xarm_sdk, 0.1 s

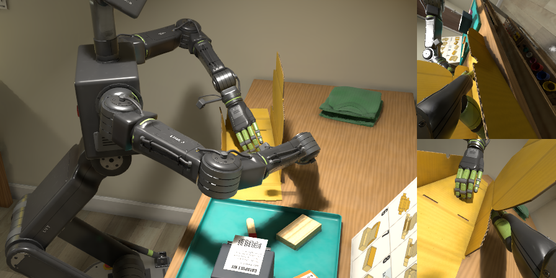R 522 -173 845, 5 17 -98, 28 94 18, 28, tips 49 105 75, 27 143 97, 4 153 102, -18 145 97, -40 124 84. L 439 21 841, 45 -5 -89, 11 99 0, 96, tips 15 36 106, 21 -129 107, 4 -130 108, -13 -130 105, -30 -124 85. Base. Camera 67 -1422 1732, 14 85 -50, 98 -17 -2
right.set_servo_cartesian([522.3, -173.1, 844.8, 169.9, -0.3, 163.3])
right.set_gripper_position(247)
right.move_thumb(49.0, 105.5, 75.1)
right.move_index(26.8, 143.5, 97.2)
right.move_middle(4.1, 153.3, 101.9)
right.move_ring(-17.9, 144.9, 97.5)
right.move_little(-39.9, 123.7, 84.5)
left.set_servo_cartesian([439.4, 21.4, 840.9, -179.8, 27.0, 173.6])
left.set_gripper_position(850)
left.move_thumb(14.9, 36.1, 105.8)
left.move_index(21.2, -129.3, 107.2)
left.move_middle(4.1, -129.9, 108.1)
left.move_ring(-12.8, -130.2, 105.0)
left.move_little(-30.3, -124.1, 84.6)
base.move(0.0, 0.0, 0.0)

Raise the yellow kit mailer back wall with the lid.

right.set_servo_cartesian([538.7, -176.0, 841.6, 170.0, -0.2, 163.4])
right.set_gripper_position(252)
right.move_thumb(51.9, 104.4, 74.3)
right.move_middle(4.1, 153.5, 101.7)
right.move_ring(-17.7, 144.6, 97.6)
right.move_little(-40.0, 124.8, 83.6)
left.set_servo_cartesian([442.0, 25.1, 834.2, -182.3, 26.9, 173.1])
left.move_thumb(15.1, 36.0, 105.9)
left.move_index(23.1, -116.8, 114.4)
left.move_middle(4.5, -130.0, 108.4)
left.move_ring(-12.7, -130.4, 104.9)
left.move_little(-30.3, -125.0, 83.3)
